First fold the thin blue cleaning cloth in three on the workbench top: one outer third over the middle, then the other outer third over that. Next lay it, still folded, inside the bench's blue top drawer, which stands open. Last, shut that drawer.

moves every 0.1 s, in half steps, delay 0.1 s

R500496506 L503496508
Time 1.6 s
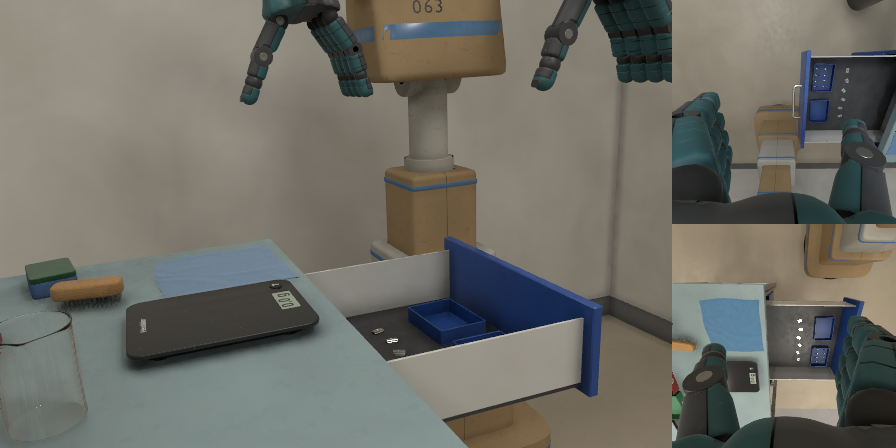C514 R486500506500600499595500532157t500404681i543593684m514593684r486593684l457593684e461372558 L594500471500600500405500468157t500597680i543407683m514407683r486407683l457407683e609451553

R500510500497508491500t500506500i500494500m500494500r500494500l500494500 L504496507
R502532487493522473500t500511500i500489500m500489500r500489500l500489500 L509496508498498501500
R499548479490530463500t500511500i500489500m500489500r500489500l500489500 L511496507
R497548478487534462500t500510499i500489500m500489500r500489500l500489500 L511496507
R494542481484538463500t500509499i500489500m500489500r500489500l500489500 L515494506497498499500
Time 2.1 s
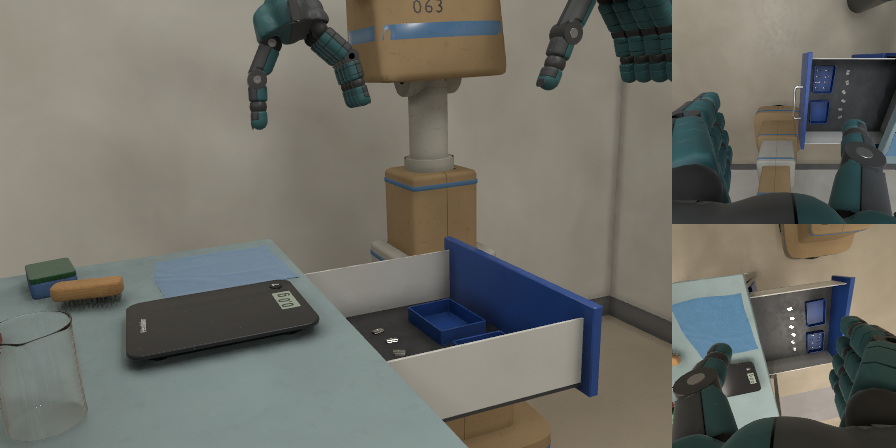C514 R487510501522597491597479514140t500415681i543581684m514581684r486581684l457581684e448382557 L596500471500600499406500467157t500597680i543407683m514407683r486407683l457407683e610451553

R493534485482540464500t500510499i500489499m500489499r500489499l500489499 L517494507
R489528493482540464500t500510499i500490499m500490499r500490499l500490499 L515494508
R484524497480542466500t500510500i500489500m500489500r500489500l500489500 L515494506500498500500
R478520499480542471500t500511500i500488500m500488500r500488500l500488500 L515494506
R475514502480544471500t500511500i500488500m500488500r500488500l500488500 L515494506
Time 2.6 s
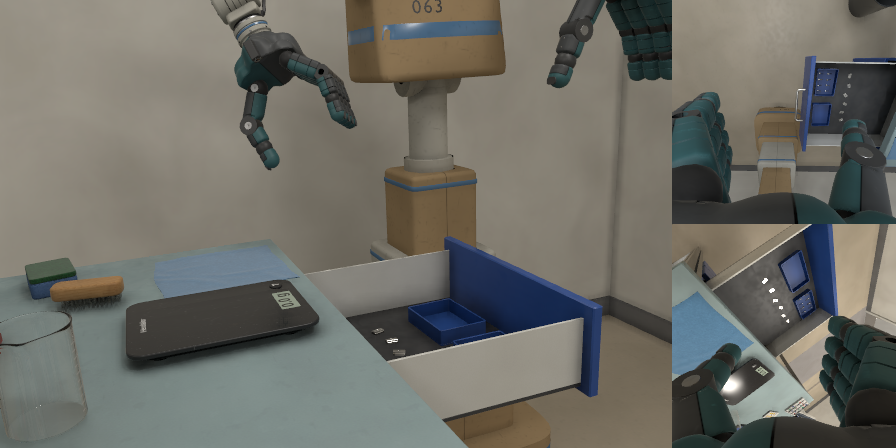C514 R484519495542584466587452487113t500427681i543566684m514566684r486566684l457566684e432398564 L599499471500600498406500465157t500597680i543407683m514407683r486407683l457407683e611452553

R475508506482544470500t500511500i500488500m500488500r500488500l500488500 L513494506500498500500
R474502511482544472500t500511500i500488500m500488500r500488500l500488500 L513494506
R474500511484544472500t500511500i500489500m500489500r500489500l500489500 L513494506499498498500
R473500509487544473500t500511500i500495500m500495500r500495500l500495500 L515496506
R472502509489544472500t500511500i500496500m500496500r500496500l500496500 L515496506
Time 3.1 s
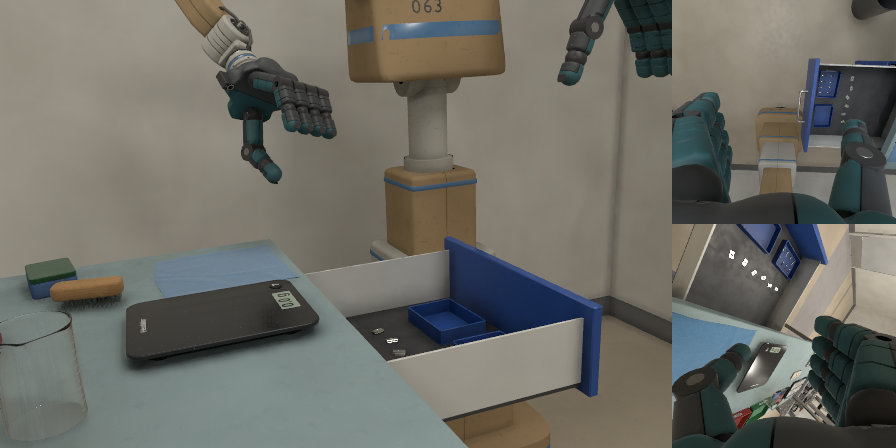C514 R477524495541563434556426464079t500443681i543548684m514548684r486548684l457548684e414424588 L603499470501600499407501464157t500597680i543407683m514407683r486407683l457407683e613451552

R473502509489544472500t500503500 L514494504498498501500
R475504506489544472500t500510498i500493499m500493499r500493499l500493499 L513494506
R478506505491544473500t500504500i500499500m500499500r500499500l500499500 L513496506
R482510504494544475500t500508499i500497500m500497500r500497500l500497500 L512494504499498498500
R485512501494544475500t500501500i500502500m500502500r500502500l500502500 L514494504
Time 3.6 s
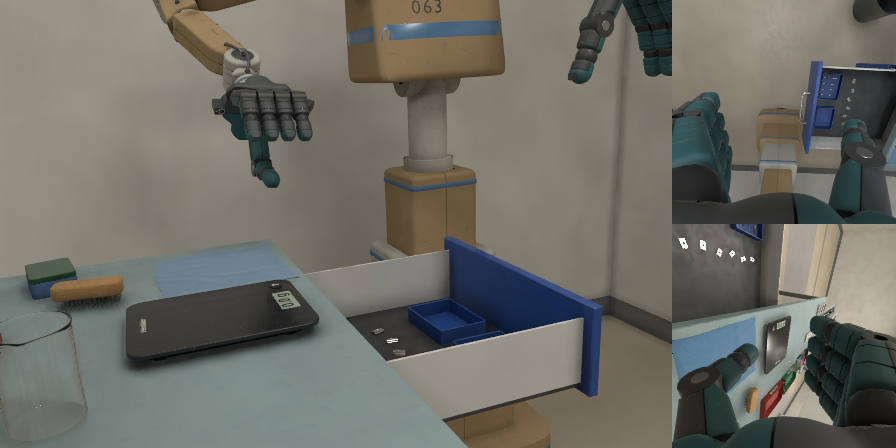C514 R470527495523548416518413455067t500452680i543544683m514544683r486544683l457544683e414454612 L606498470502600498407501462157t500597680i543407683m514407683r486407683l457407683e615450552

R487516498494544477500i500502500m500502500r500502500l500502500 L513496506
R489518497497542478500 L513496506498498501500
R492520496501542478500 L515494506
R496524495504542480500 L515494506499498498500
R502526493507542483500 L512494504499498498500
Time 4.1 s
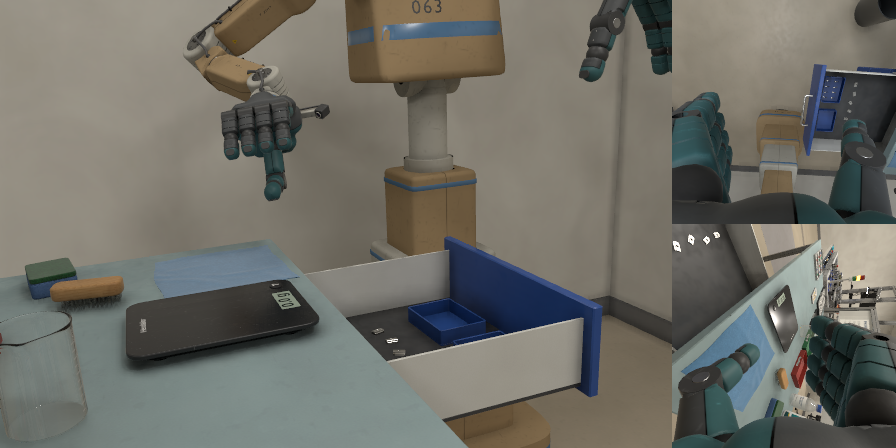C514 R467533493498545411481412456067t500452680i543545683m514545683r486545683l457545683e430485624 L609498469502600497408501461157t500597680i543407683m514407683r486407683l457407683e616450552

R504530492510542484500 L512494504
R508530491510540486500 L514494504500498500500
R510532491513538487500 L513494506500498500500
R513532489515538487500 L513494506
R516532491517538488500 L513496506499498498500
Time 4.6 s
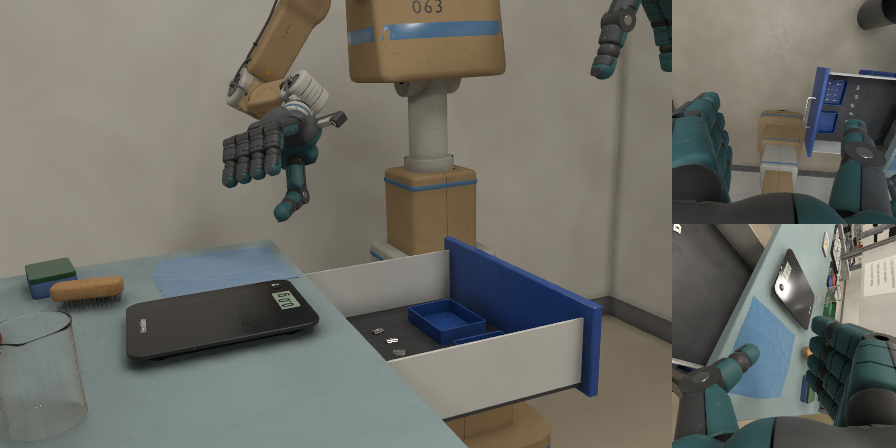C514 R469542490475555420455420459068t500452680i543545683m514545683r486545683l457545683e448504621 L612497469503600497409501459157t500597680i543407683m514407683r486407683l457407683e617449552

R518530492518538490500 L513494506
R519532494520538491500 L513494506498498501500
R522530495522538495500 L513494506498498501500
R524528496522536497500 L513496506500498500500
R527526498522536497500 L513494506
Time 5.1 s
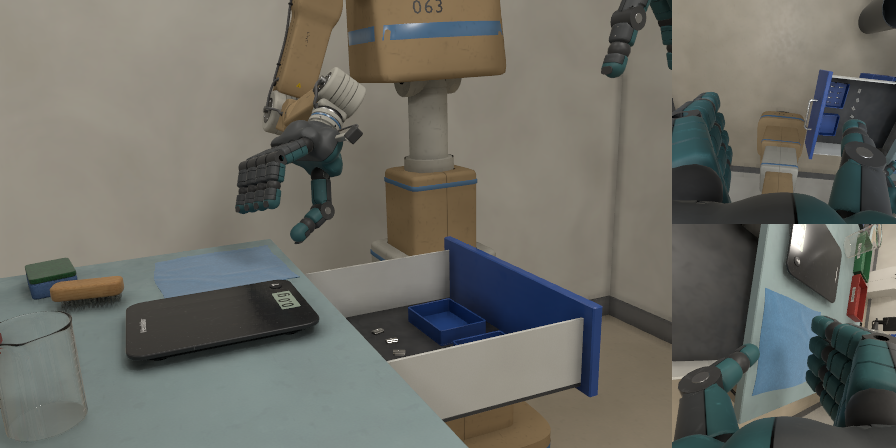C514 R474553488455572447434433466068t500452680i543546683m514546683r486546683l457546683e474519600 L616496468503600497409502458157t500597680i543407683m514407683r486407683l457407683e619449552

R525526500523538499500 L513492506499498498500
R526522502526538502500 L513494506
R525518504525536504500 L513494506500498500500
R518510504518526504500 L509496508
R508502504509512503500
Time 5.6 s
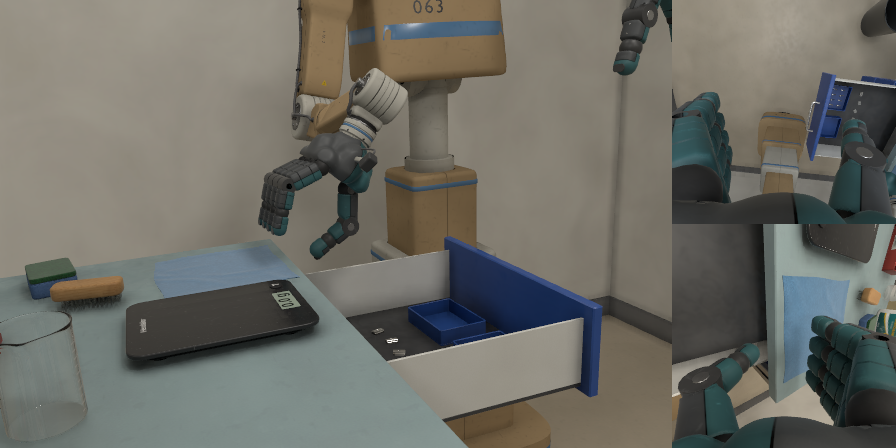C514 R481560489442579479425439475068t500452680i543546683m514546683r486546683l457546683e489519580 L619496468504600497410502456157t500597680i543407683m514407683r486407683l457407683e621449552

hold
hold
L501496510
hold
R503494501
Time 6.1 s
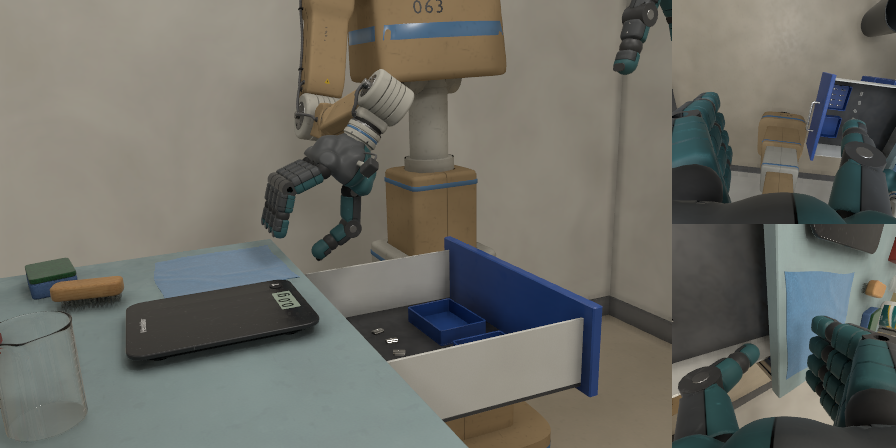C514 R481560489442579481425439475068t500452680i543546683m514546683r486546683l457546683e490519579 L619496468504600497410502456157t500597680i543407683m514407683r486407683l457407683e621449552

R503492503
hold
hold
hold
R501500502
R491516497500498500500
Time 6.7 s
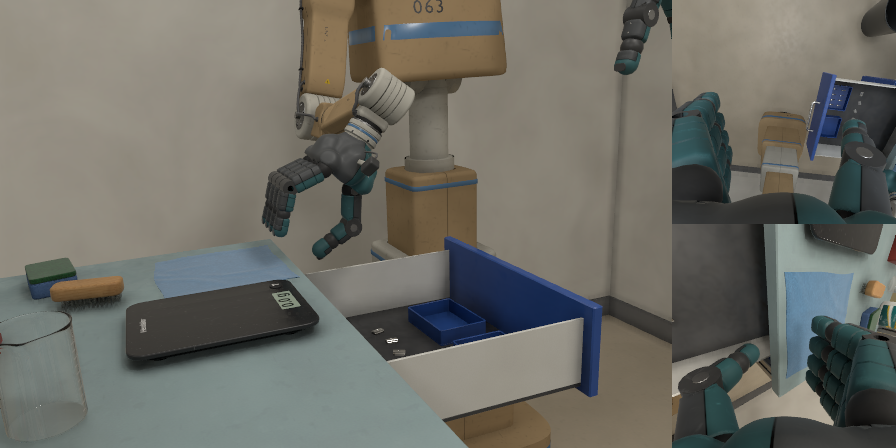C514 R481559489442579481425439475068t500452680i543546683m514546683r486546683l457546683e490519579 L619496468504600497410502456157t500597680i543407683m514407683r486407683l457407683e621449552

R479534494498494501500
R475544494498492501500
R477544495497492499500
R486540496
R494534500
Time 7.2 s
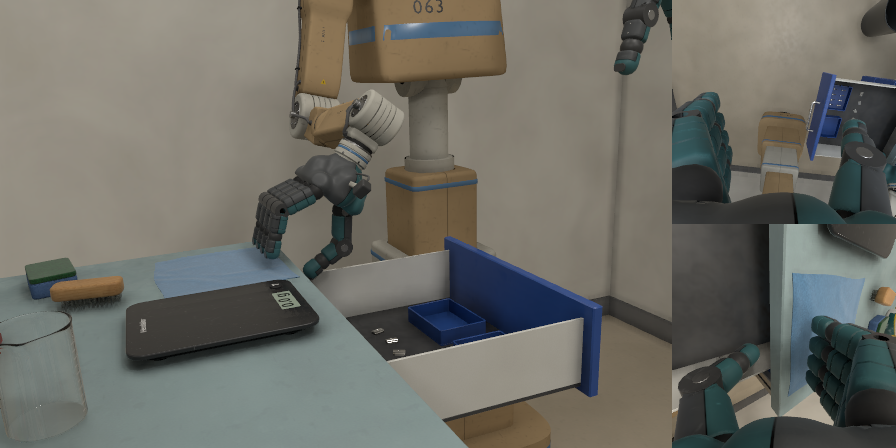C514 R475570487443579478427438472068t500452680i543546683m514546683r486546683l457546683e486519581 L619496468504600497410502456157t500597680i543407683m514407683r486407683l457407683e621449552

R501518502
hold
Ri500498500m500498500r500498500l500498500
Ri500497500m500497500r500497500l500497500
R504508505
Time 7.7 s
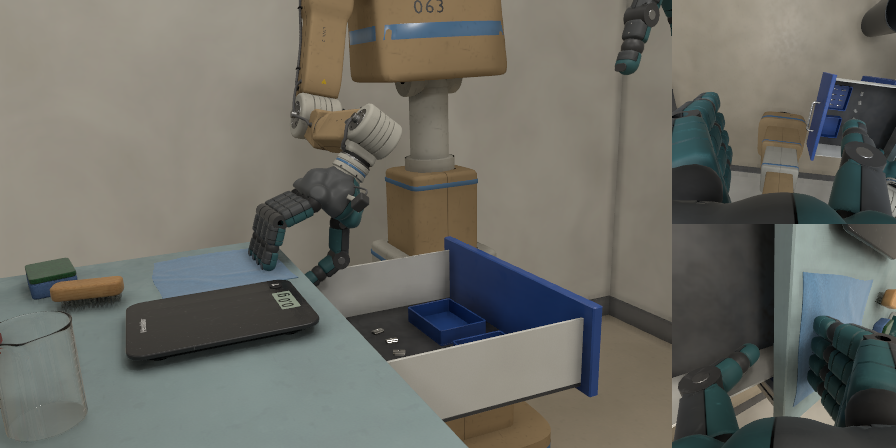C514 R475572486441578477427437472070t500452680i543548683m514548683r486548683l457548683e487519581 L619496468504600497410502456157t500597680i543407683m514407683r486407683l457407683e620448552

R520506510503502495500i500496500m500496500r500496500l500496500
R539504517503504495500
R549504522501506496500i500495500m500495500r500495500l500495500
R547500520499506498500i500495500m500495500r500495500l500495500
R530490515497504505500i500494500m500494500r500494500l500494500
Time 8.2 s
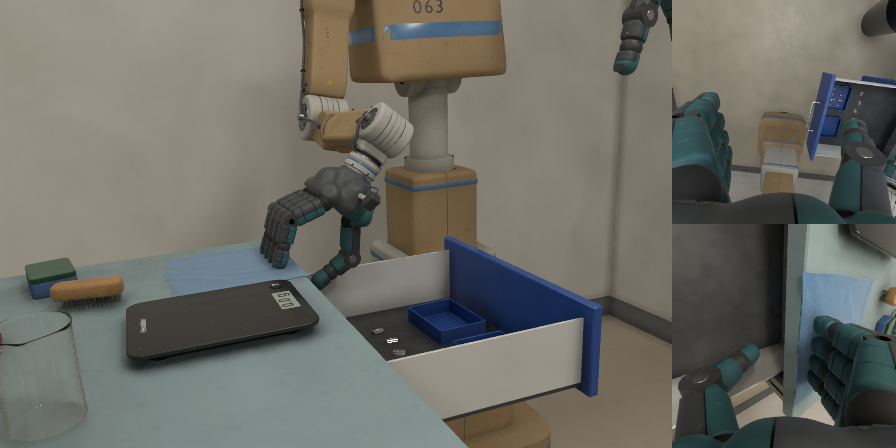C514 R482572488441578479427437475070t500452680i543547684m514547684r486548684l457548684e495520582 L619496468504600497410502456157t500597680i543407683m514407683r486407683l457407683e621449552

R506480506496502514500
R473482496496500512500i500499500m500499500r500498500l500498500
R454492488498500507500i500502500m500502500r500502500l500502500
R442500483499500504500i500503500m500503500r500503500l500503500
R446500482497500505500
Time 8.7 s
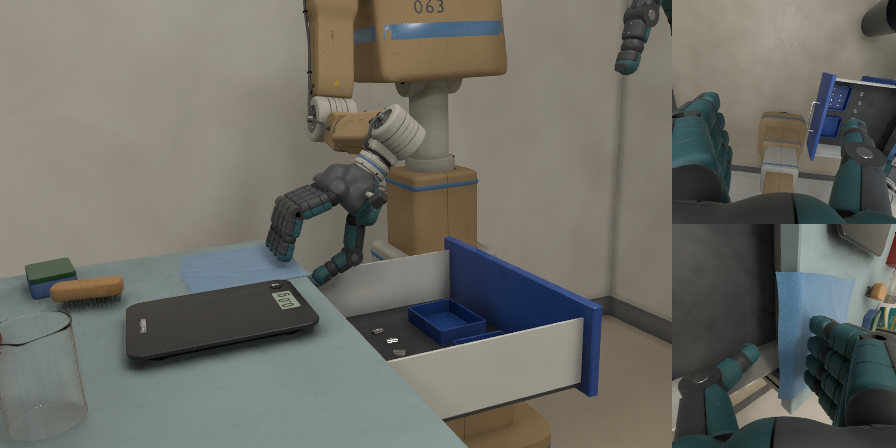C514 R478570487434572478432430477066t500452680i543544684m514544684r486544684l457544684e492520581 L619496468504600497410502456157t500597680i543407683m514407683r486407683l457407683e621449552

R467498490
hold
hold
hold
hold
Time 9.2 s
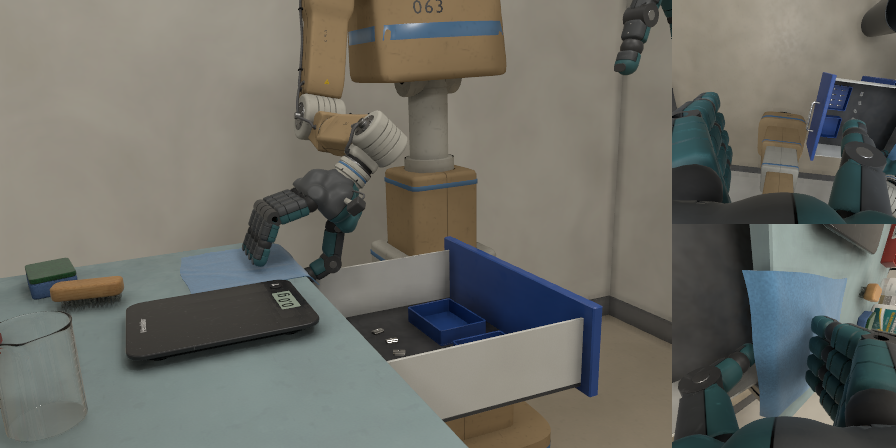C514 R472571485433571477433429477067t500452680i543545683m514545683r486545683l457545683e489519580 L619496468504600497410502456157t500597680i543407683m514407683r486407683l457407683e621449552

hold
R499498504
hold
hold
hold
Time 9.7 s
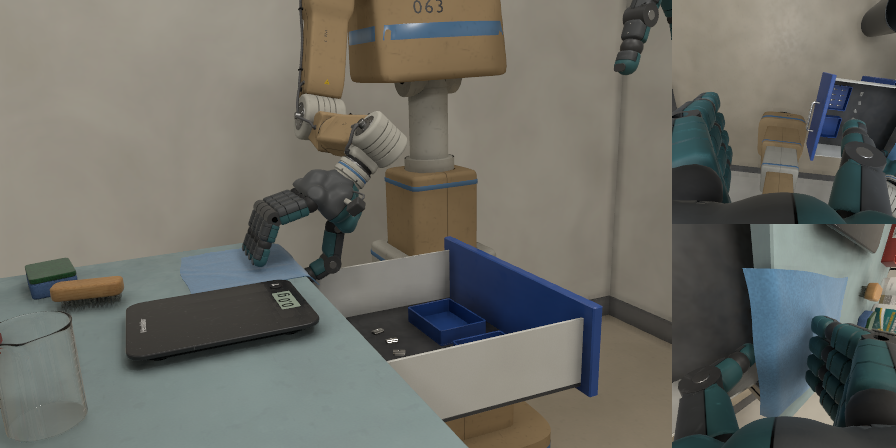C514 R471571485433571477433429478067t500452680i543545683m514545683r486545683l457545683e489519580 L619496468504600497410502456157t500597680i543407683m514407683r486407683l457407683e621449552

Rt500505500i500495500m500495500r500495500l500495500
R503494503
R506492504i500495500m500495500r500495500l500495500
R506490504t500505500i500495500m500495500r500495500l500495500
R506488504t500499500i500495500m500495500r500495500l500495500
R506484504t500499500i500495500m500495500r500495500l500495500
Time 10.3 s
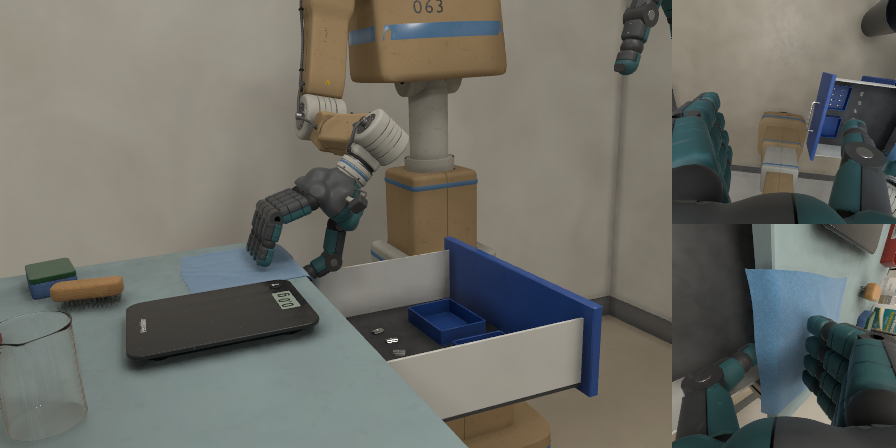C514 R473570486433571477433429477057t500456680i543538684m514538684r486538684l457538684e490519581 L619496468504600497410502456157t500597680i543407683m514407683r486407683l457407683e621449552

R506482504i500495500m500495500r500495500l500495500
R506484504i500495500m500495500r500495500l500495500
R506486504i500495500m500495500r500495500l500495500
R506488504i500495500m500495500r500495500l500495500
R506488504i500495500m500495500r500495500l500495500
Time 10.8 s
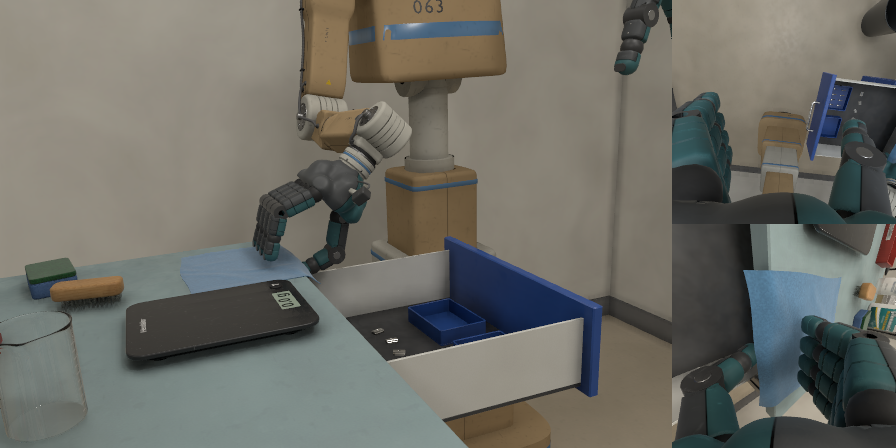C514 R474567486433571477433429477051t500455680i543531684m514531684r486531684l457531684e491519581 L619496468504600497410502456157t500597680i543407683m514407683r486407683l457407683e621449552

R506488504i500495500m500495500r500495500l500495500
R506488504i500495500m500495500r500495500l500495500
R506490504i500495500m500495500r500495500l500495500
R506492504i500495500m500495500r500495500l500495500
R508494504i500495500m500495500r500495500l500495500
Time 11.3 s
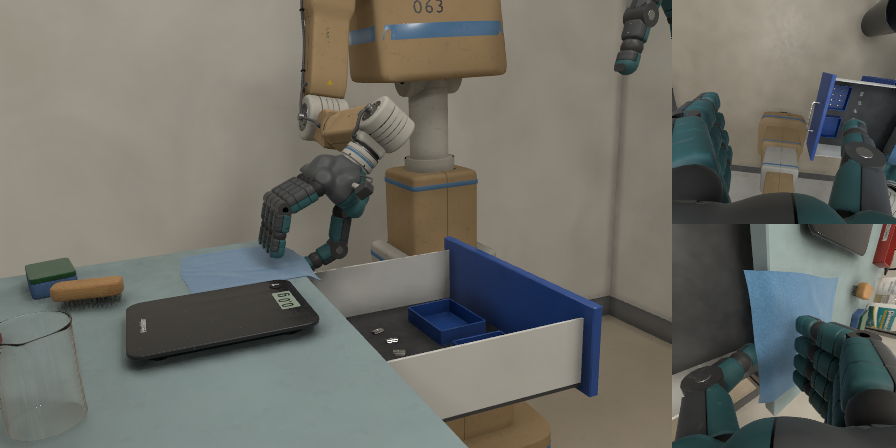C514 R475565487433571477433429477043t500455680i543524683m514524683r486524683l457524683e491520581 L619496468504600497410502456157t500597680i543407683m514407683r486407683l457407683e621449552

R508494504i500495500m500495500r500495500l500495500
R508496506i500495500m500495500r500495500l500495500
Ri500495500m500495500r500495500l500495500
R506498504i500495500m500495500r500495500l500495500
R506498504i500495500m500495500r500495500l500495500
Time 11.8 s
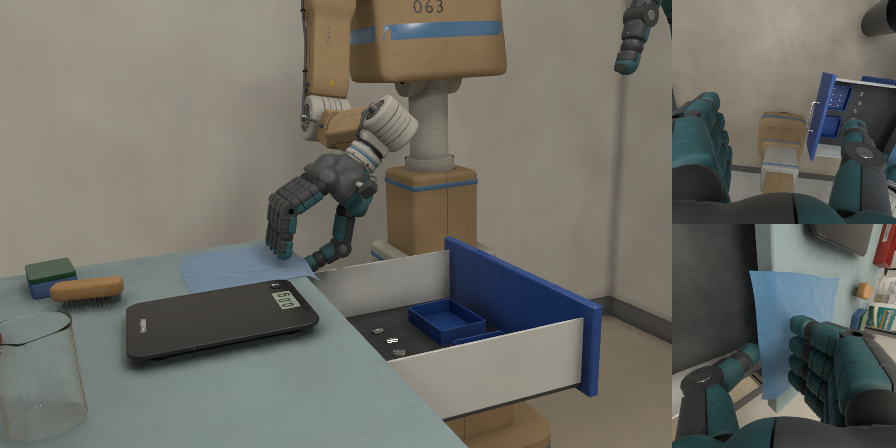C514 R477565487433571477433429477036t500455680i543516683m514516683r486516683l457516683e493520582 L619496468504600497410502456157t500597680i543407683m514407683r486407683l457407683e621449552

R508498504i500495500m500495500r500495500l500495500
R506498504i500495500m500495500r500495500l500495500
R506498504i500495500m500495500r500495500l500495500
R506498504i500495500m500495500r500495500l500495500
R504496505i500495500m500495500r500495500l500495500
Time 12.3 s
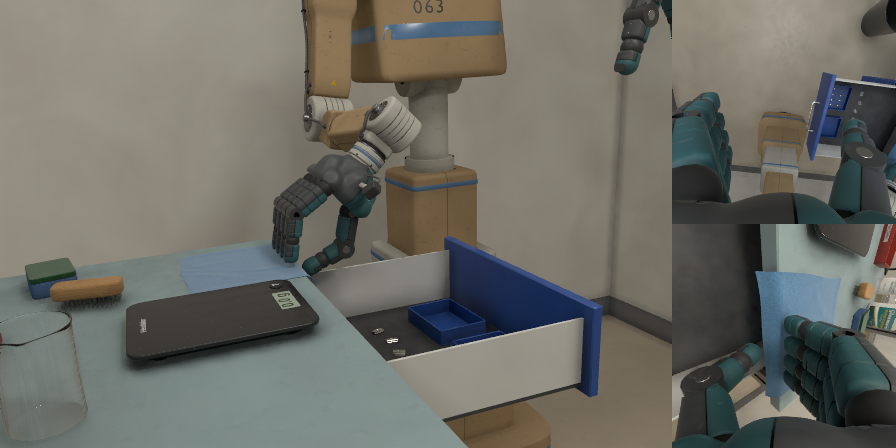C514 R478566487433571477433429477029t500455680i543509684m514509684r486509684l457509684e494520582 L619496468504600497410502456157t500597680i543407683m514407683r486407683l457407683e621449552

Ri500495500m500495500r500495500l500495500
Rt500503500i500499500m500499500r500499500l500499500
Rt500511498i500497498m500497498r500497498l500497498
Rt500505500i500502500m500502500r500502500l500502500
Rt500504500
Rt500507501i500506501m500506501r500506501l500506501
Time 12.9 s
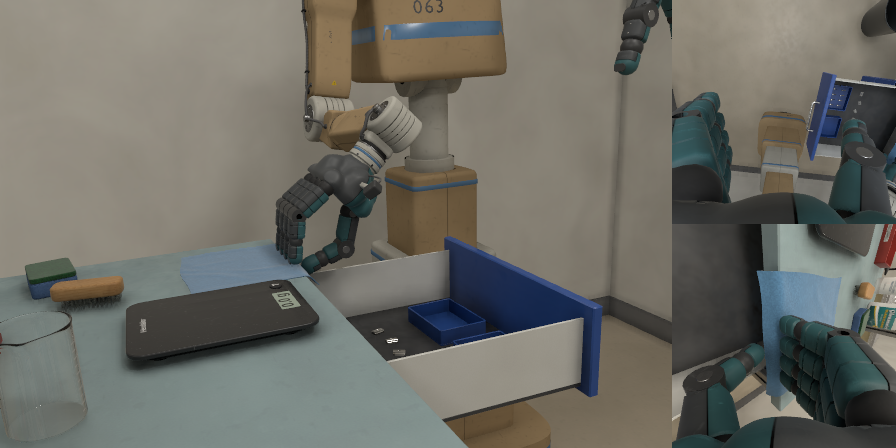C514 R478565488433571477433429477019t500460679i543505683m514505683r486505683l457505683e494520582 L619496468504600497410502456157t500597680i543407683m514407683r486407683l457407683e621449552

Rt500508501i500519500m500519500r500519500l500519500
R501498502t500501500i500526500m500526500r500526500l500526500
R501502502t500493500i500520500m500520500r500520500l500520500
R501504502t500486500i500519500m500519500r500519500l500519500
R501506502i500517500m500517500r500517500l500517500
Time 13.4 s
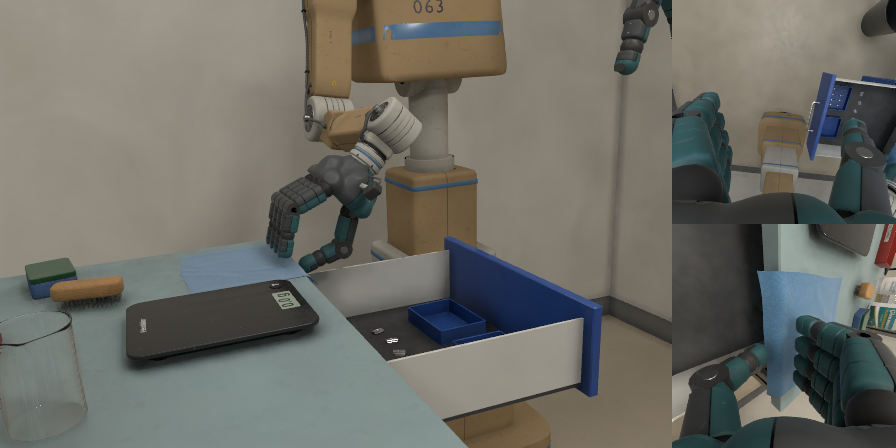C514 R478566488433571477433429477043t500462680i543530684m514530684r486530684l457530684e494520582 L619496468504600497410502456157t500597680i543407683m514407683r486407683l457407683e621449552

R501506502
R496506501
R492506501
R489506499
R489506497
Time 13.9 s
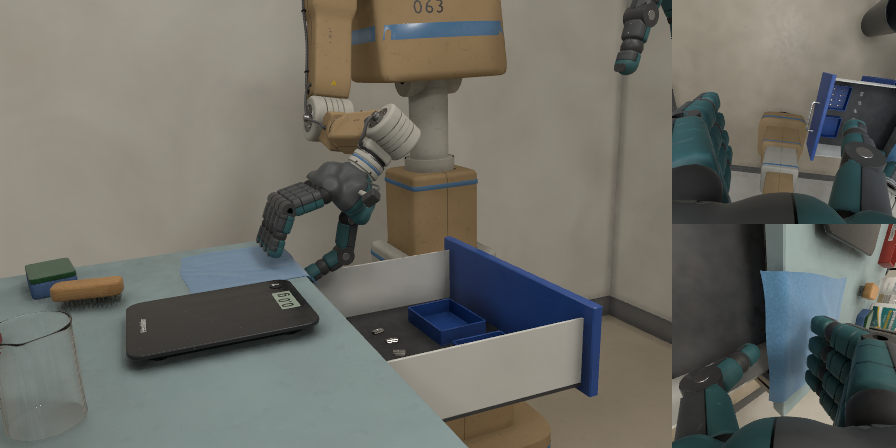C514 R477569487433571477433429478067t500452680i543545683m514545683r486545683l457545683e493520582 L619496468504600497410502456157t500597680i543407683m514407683r486407683l457407683e621449552

R487504498
R487500498
R487500500
R489500499
R491498499
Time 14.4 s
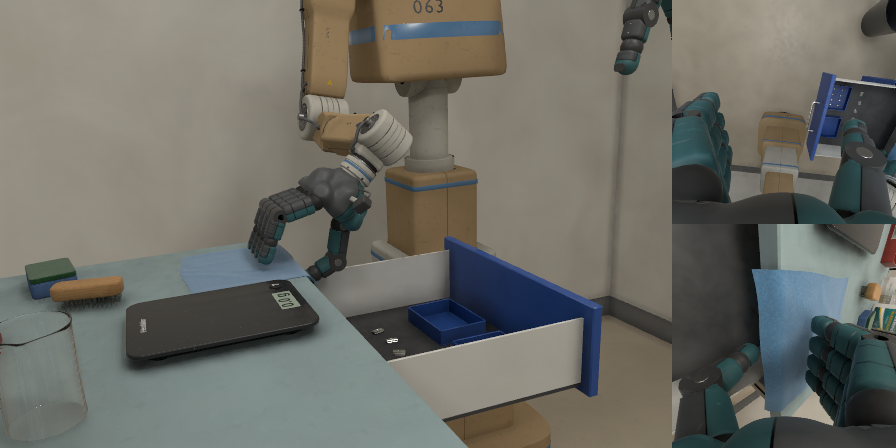C514 R473571486433571477433429477067t500452680i543545683m514545683r486545683l457545683e490519581 L619496468504600497410502456157t500597680i543407683m514407683r486407683l457407683e621449552

hold
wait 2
R501496504
hold
R501496504
hold
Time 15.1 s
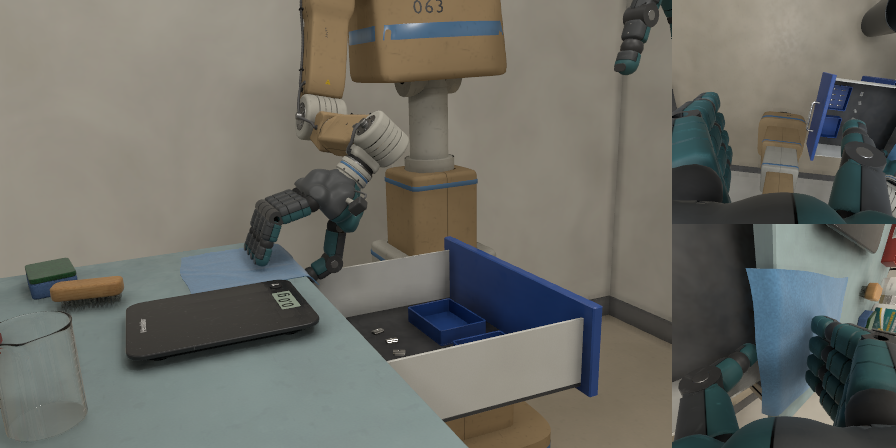C514 R472571486433571477433429478067t500452680i543545683m514545683r486545683l457545683e490519581 L619496468504600497410502456157t500597680i543407683m514407683r486407683l457407683e621449552

hold
Rt500501500i500499500m500499500r500499500l500499500
R503496503t500505500i500495500m500495500r500495500l500495500
R504494505
R506492504t500505500i500495500m500495500r500495500l500495500
R506490504t500505500i500495500m500495500r500495500l500495500
R506486504t500505500i500495500m500495500r500495500l500495500
R506484504t500505500i500495500m500495500r500495500l500495500
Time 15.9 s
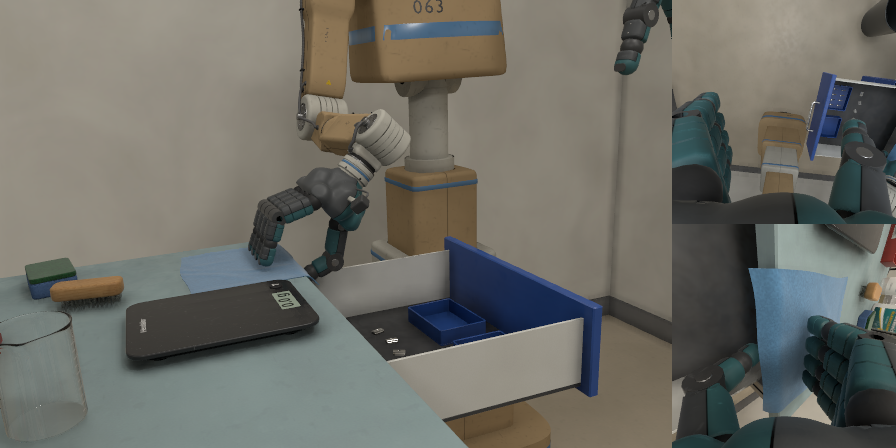C514 R473570486433571477433429477056t500457680i543539684m514539684r486539684l457539684e491519581 L619496468504600497410502456157t500597680i543407683m514407683r486407683l457407683e621449552

R506486504t500501500i500495500m500495500r500495500l500495500
R505486503t500499500i500495500m500495500r500495500l500495500
R506486504i500495500m500495500r500495500l500495500
R506486504t500499500i500495500m500495500r500495500l500495500
R506488504i500495500m500495500r500495500l500495500
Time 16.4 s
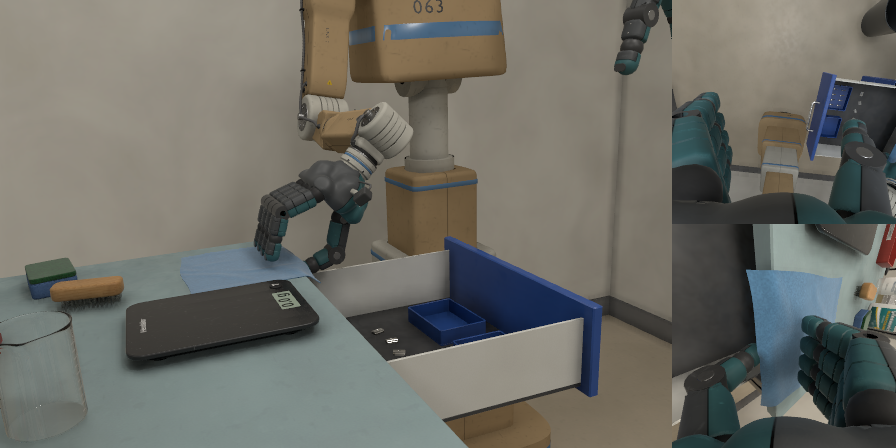C514 R474567486433571477433429477047t500458680i543531684m514531684r486531684l457531684e491520581 L619496468504600497410502456157t500597680i543407683m514407683r486407683l457407683e621449552

R506488504i500495500m500495500r500495500l500495500
R508488504i500495500m500495500r500495500l500495500
R508488504i500495500m500495500r500495500l500495500
R506492504i500495500m500495500r500495500l500495500
R506494504i500495500m500495500r500495500l500495500
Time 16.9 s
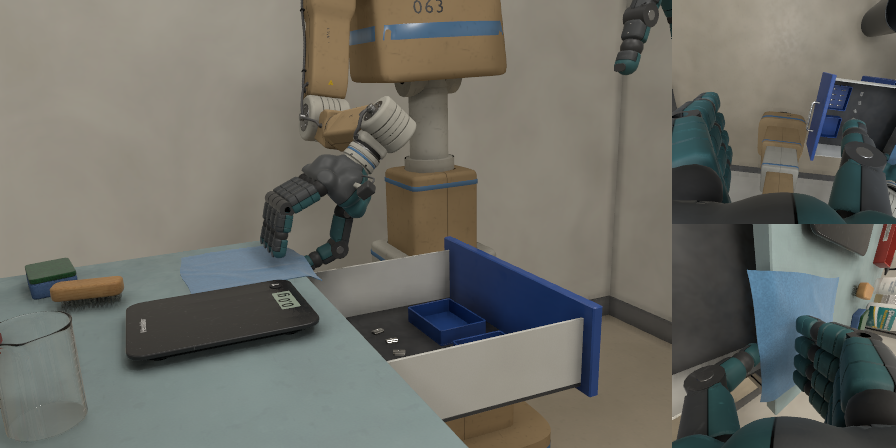C514 R476565487433571477433429477040t500458680i543524683m514524683r486524683l457524683e492520582 L619496468504600497410502456157t500597680i543407683m514407683r486407683l457407683e621449552

R506496506i500495500m500495500r500495500l500495500
R508496506i500495500m500495500r500495500l500495500
R506496504i500495500m500495500r500495500l500495500
R506496504i500495500m500495500r500495500l500495500
R506498504i500495500m500495500r500495500l500495500
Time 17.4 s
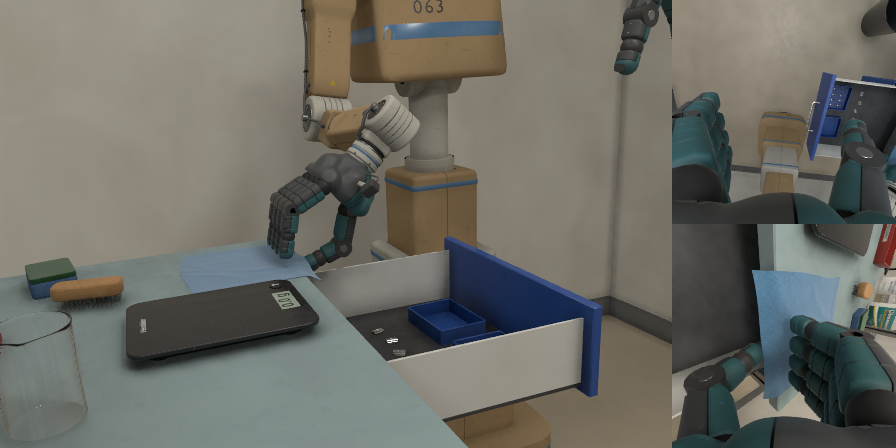C514 R477565487433571477433429478033t500458680i543517683m514517683r486517683l457517683e494520582 L619496468504600497410502456157t500597680i543407683m514407683r486407683l457407683e621449552

R506498504i500495500m500495500r500495500l500495500
R506498504i500495500m500495500r500495500l500495500
R508498504i500495500m500495500r500495500l500495500
R506498504i500495500m500495500r500495500l500495500
R506496504i500495500m500495500r500495500l500495500
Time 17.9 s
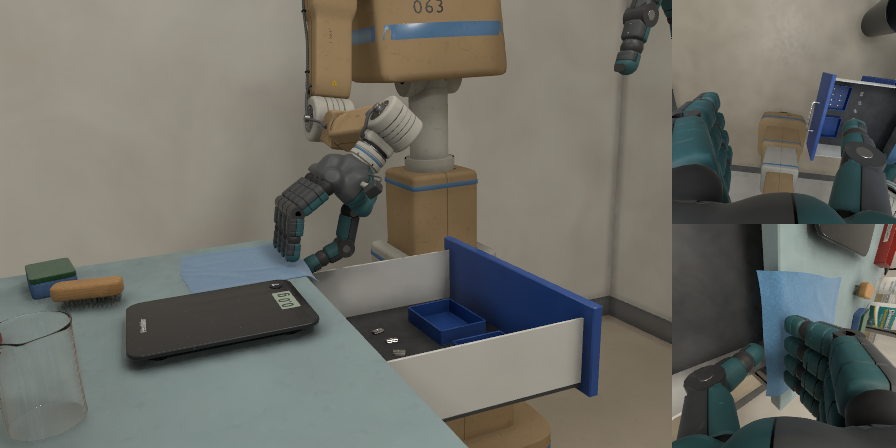C514 R479565488433571477433429477025t500458680i543509684m514509684r486509684l457509684e495520582 L619496468504600497410502456157t500597680i543407683m514407683r486407683l457407683e621449552

R503496503i500495500m500495500r500495500l500495500
Rt500504500i500499500m500499500r500499500l500499500
Rt500512497i500497498m500497498r500497498l500497498
Rt500505500i500502500m500502500r500502500l500502500
Rt500505500
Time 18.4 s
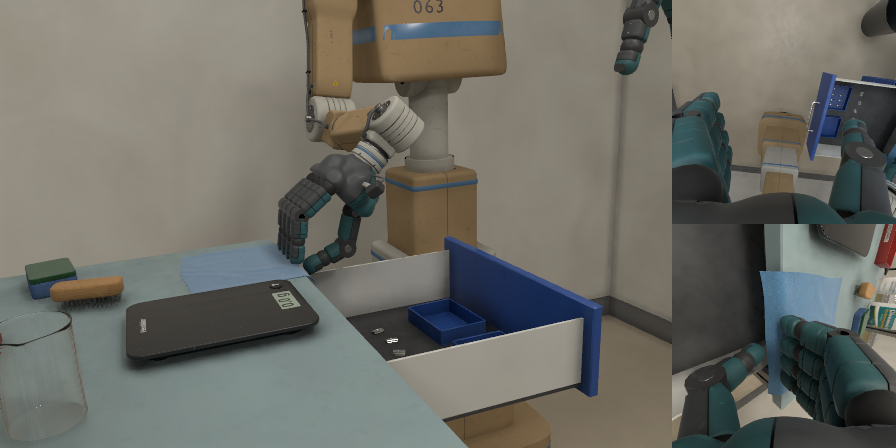C514 R479565488433571477433429477015t500463680i543504683m514504683r486504683l457504683e495520582 L619496468504600497410502456157t500597680i543407683m514407683r486407683l457407683e621449552

Rt500503501
Rt500504501
Rt500504500
Rt500505500
Rt500505500
Rt500505500
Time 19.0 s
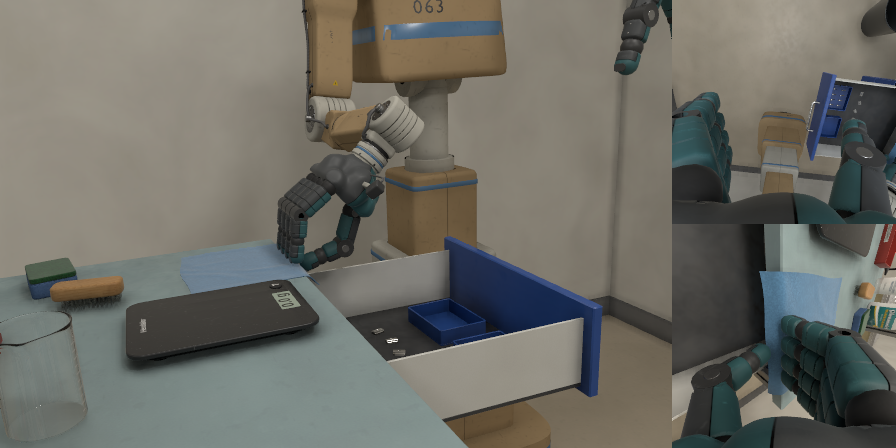C514 R479565488433571477433429477013t500468680i543507683m514507683r486507683l457507683e495520582 L619496468504600497410502456157t500597680i543407683m514407683r486407683l457407683e621449552

Rt500505500
Rt500505500
Rt500505500
Rt500505500i500497500m500497500r500497500l500497500
Rt500505500
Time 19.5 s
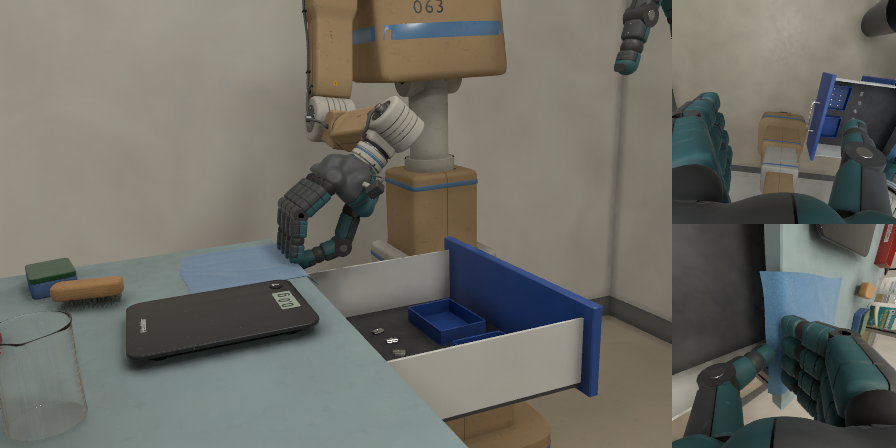C514 R479565488433571477433429477006t500475680i543507683m514507683r486507683l457507683e495520582 L619496468504600497410502456157t500597680i543407683m514407683r486407683l457407683e621449552

Rt500505500i500497500m500497500r500497500l500497500
R501496504499500498500t500501500i500513500m500513500r500513500l500513500
R504496505501500496500t500494500i500517500m500517500r500517500l500517500
R506496504503500495500t500488500i500523500m500523500r500523500l500523500
R508496506503500495500t500483500i500514499m500514499r500514499l500514499
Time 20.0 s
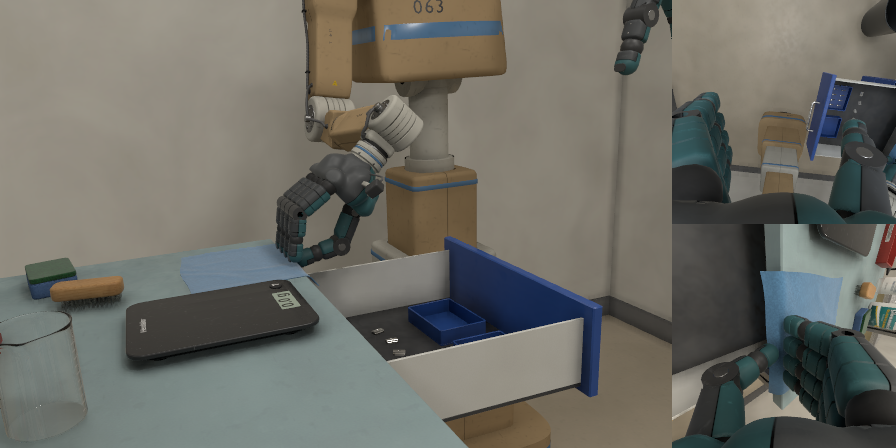C514 R479565488434572477432431477014t500477680i543517684m514517684r486517684l457517684e494520582 L619496468504600497410502456157t500597680i543407683m514407683r486407683l457407683e621449552

R508494504502500493500t500481500i500521500m500521500r500521500l500521500
R508496504502500493500t500480500i500519500m500519500r500519500l500519500
R508494504502500493500i500517500m500517500r500517500l500517500
R508494506502500493500i500509500m500509500r500509500l500509500
R506494504503500495500t500495500
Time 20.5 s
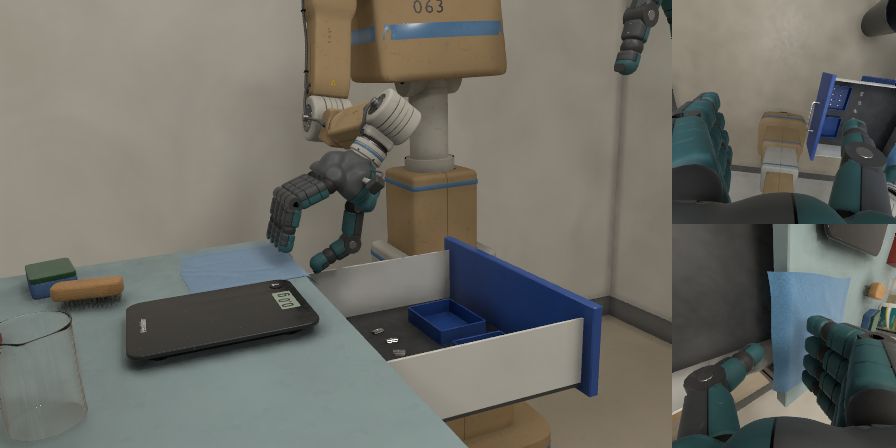C514 R481565489439576479428435476063t500455680i543543683m514543683r486543683l457543683e493520582 L619496468504600497410502456157t500597680i543407683m514407683r486407683l457407683e621449552

R506498504503500495500
R508502504501500496500
R508516506
R506526506
R504528505
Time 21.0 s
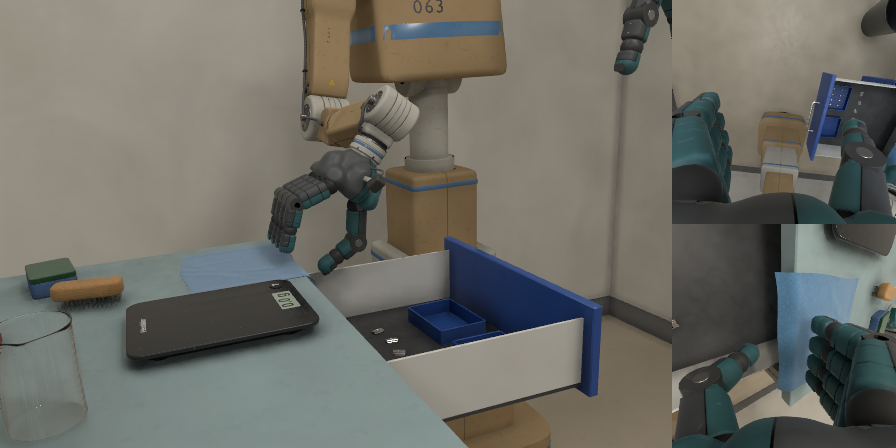C514 R483568489442579480425438475068t500452680i543545683m514545683r486545683l457545683e493520582 L619496468504600497410502456157t500597680i543407683m514407683r486407683l457407683e621449552

R503522503
R501516502
R501508502
hold
R501506504
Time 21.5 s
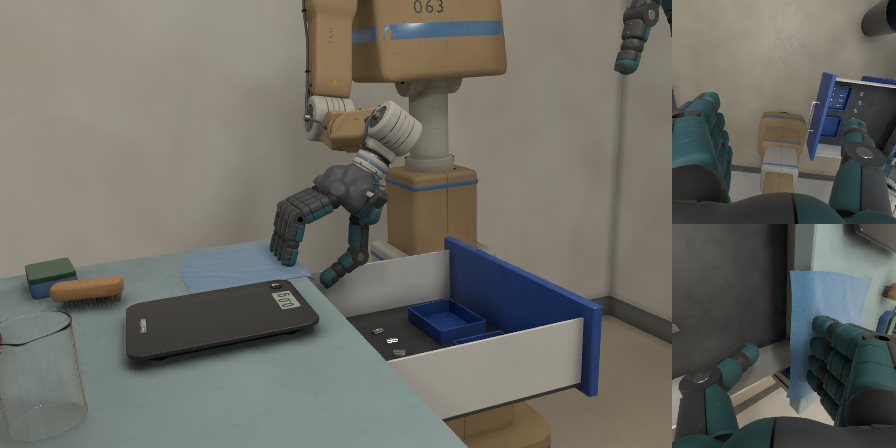C514 R483572489441578480426437475069t500452680i543547683m514547683r486547683l457547683e494520582 L619496468504600497410502456157t500597680i543407683m514407683r486407683l457407683e621449552

R506506506
R511504507
R511504507i500497500m500497500r500497500l500497500
R511502507
Ri500496500m500496500r500496500l500496500
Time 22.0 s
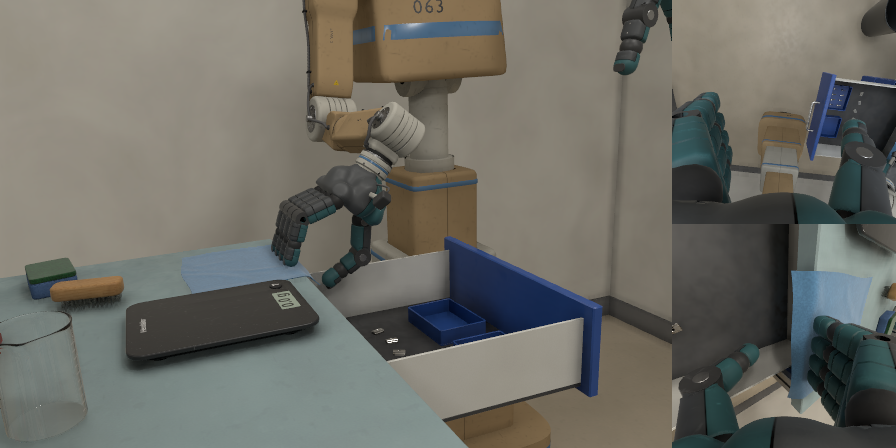C514 R485572490440578479426437475071t500452680i543548684m514548684r486548684l457548684e496520583 L619496468504600497410502456157t500597680i543407683m514407683r486407683l457407683e620448552

R504496505500500500500
R499484504497500509500i500495500m500495500r500495500l500495500
R489478499494500515500
R470486493495500510500i500500499m500499500r500499500l500499500
R453498486497500505500i500502500m500502500r500502500l500502500
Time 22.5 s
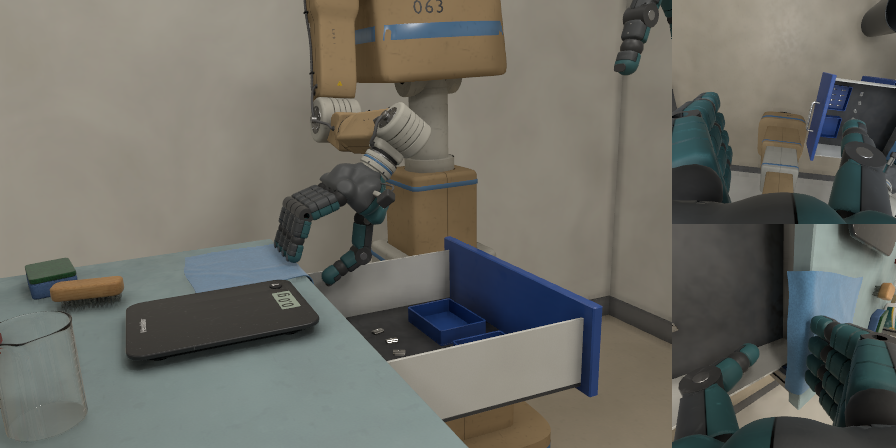C514 R483570489435573478431432477066t500452680i543544684m514544684r486544684l457544684e497520583 L619496468504600497410502456157t500597680i543407683m514407683r486407683l457407683e621449552

R444502485499500504500
R456500487
R482496496499500503500
R499494503
hold
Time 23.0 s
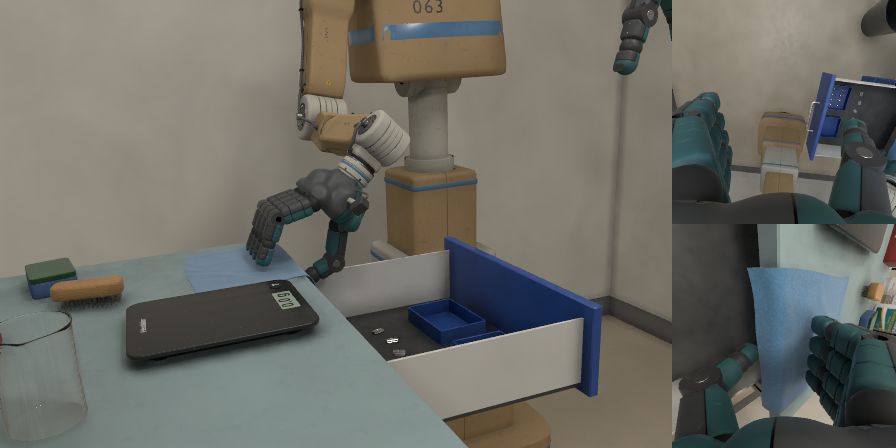C514 R473571486433571477433429477068t500452680i543545684m514545684r486545684l457545684e491519581 L618496468504600497410502456157t500597680i543407683m514407683r486407683l457407683e621449552

hold
hold
Rt500505500i500495500m500495500r500495500l500495500
R501496502
Rt500505500i500495500m500495500r500495500l500495500
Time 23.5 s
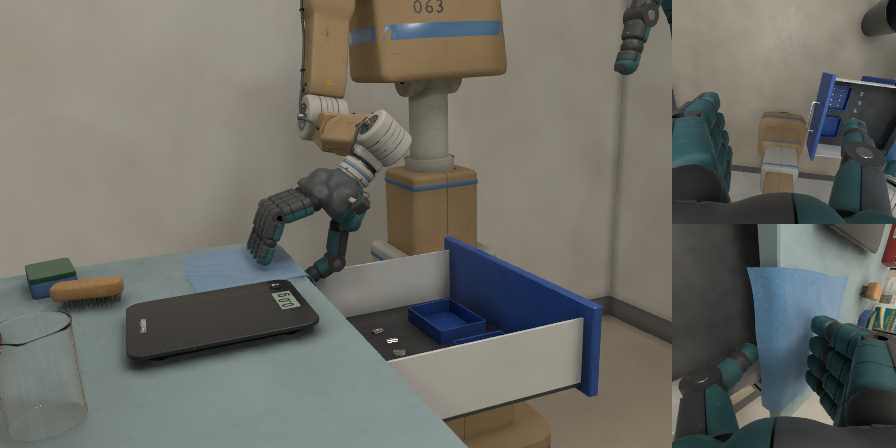C514 R473571486433571477433429477065t500453680i543543684m514543684r486543684l457543684e491519581 L619496468504600497410502456157t500597680i543407683m514407683r486407683l457407683e621449552

Rt500505500i500495500m500495500r500495500l500495500
Rt500505500i500495500m500495500r500495500l500495500
Rt500505500i500495500m500495500r500495500l500495500
Rt500505500i500495500m500495500r500495500l500495500
Rt500505500i500495500m500495500r500495500l500495500
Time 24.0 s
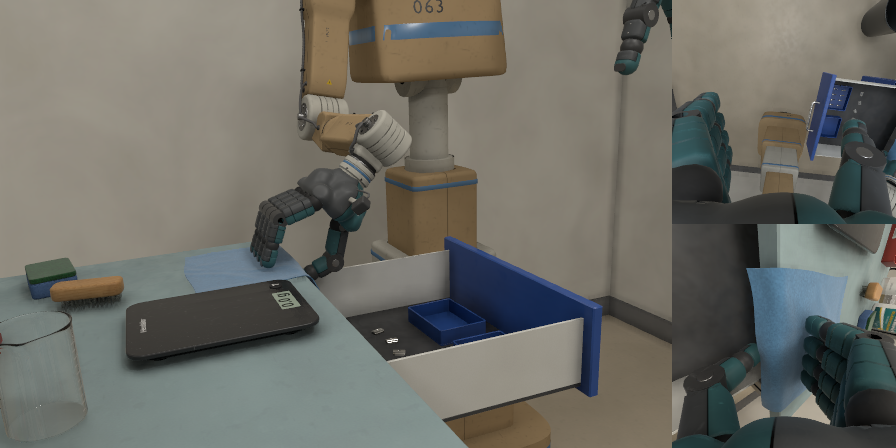C514 R473571486433571477433429477052t500459681i543536684m514536684r486536684l457536684e491519581 L619496468504600497410502456157t500597680i543407683m514407683r486407683l457407683e621449552

Rt500505500i500494500m500494500r500494500l500494500
Rt500500499i500495500m500495500r500495500l500495500
Ri500494500m500494500r500494500l500494500
Ri500494500m500494500r500494500l500494500
Rt500501500i500494500m500494500r500494500l500494500
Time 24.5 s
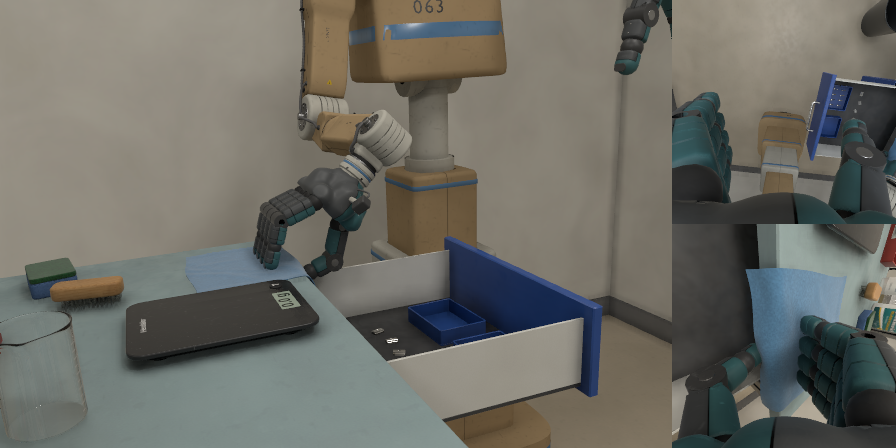C514 R473570486433570477433429478045t500459680i543530684m514530684r486530684l457530684e491519581 L619496468504600497410502456157t500597680i543407683m514407683r486407683l457407683e621449552

Rt500500501i500494499m500494499r500494499l500494499
Ri500493499m500493499r500493499l500493499
Rt500501500i500493499m500493499r500493499l500493499
hold
Ri500498499m500499499r500498499l500494499
Rt500501499l500493499
